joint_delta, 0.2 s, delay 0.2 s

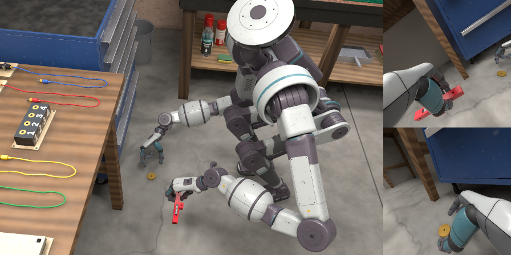R joints 35 12 3 87 71 -50 -21, 620 -172 78, -6 71 -70, 100 8 0, 45, tips 22 13 152, 21 102 152, 8 54 93. L joints 37 57 -37 133 -2 -51 55, 556 198 277, 16 -5 -99, -95 25 -17, 16, tips 21 -40 153, 30 -76 154, 6 -77 154. Torso joints 30. Base. Camera 801 1134 1734, -20 -67 -72, -97 21 7

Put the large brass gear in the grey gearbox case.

R535506465416579530447490t502508486i502494488m500500499 L500500500500500500500485t503473490i499517494m500510495
